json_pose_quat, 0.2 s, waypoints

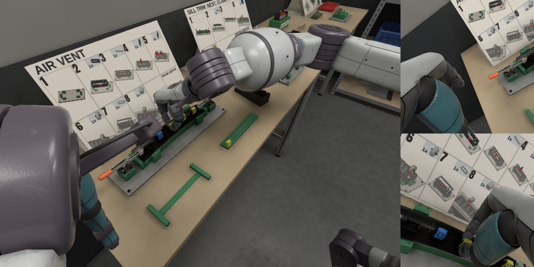R 756 248 66, 9 1 -100, 99 6 9, 0, tips 21 45 153, 24 71 155, 9 54 83. L 579 531 184, 0 0 -100, -99 -17 0, 83, tips 21 14 152, 22 -126 154, 9 -54 93. Camera 353 483 493, 52 -46 -72, -66 -75 0
{"right": {"position": [0.756, 0.248, 0.066], "rotation": [0.027, 0.686, 0.726, 0.034], "gripper": 0.000, "thumb": [0.021, 0.045, 0.153], "index": [0.024, 0.071, 0.155], "middle": [0.009, 0.054, 0.083]}, "left": {"position": [0.579, 0.531, 0.184], "rotation": [0.000, -0.765, 0.645, 0.000], "gripper": 0.083, "thumb": [0.021, 0.014, 0.152], "index": [0.022, -0.126, 0.154], "middle": [0.009, -0.054, 0.093]}}

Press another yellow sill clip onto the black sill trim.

{"right": {"position": [0.756, 0.248, 0.063], "rotation": [0.027, 0.686, 0.727, 0.031], "thumb": [0.023, 0.057, 0.149], "index": [0.026, 0.058, 0.150], "middle": [0.009, 0.053, 0.080]}, "left": {"position": [0.580, 0.531, 0.184], "thumb": [0.021, 0.013, 0.152], "index": [0.021, -0.129, 0.153]}}
